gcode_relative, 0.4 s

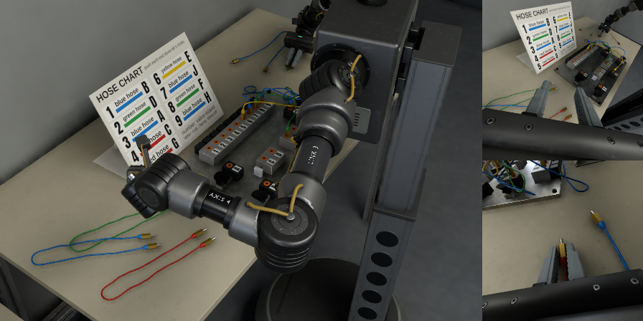R 373 -546 15, 8 87 -49, 100 -9 0, 14. L 385 436 329, 30 -81 -50, -94 -34 0, 40. Base. Camera -115 1291 1232, 26 -70 -67, -93 -36 1

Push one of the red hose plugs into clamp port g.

T1 G91 G1 X0.4 Y0.5 Z8.1 A-0.5 B0.2 C-0.5 S0.2
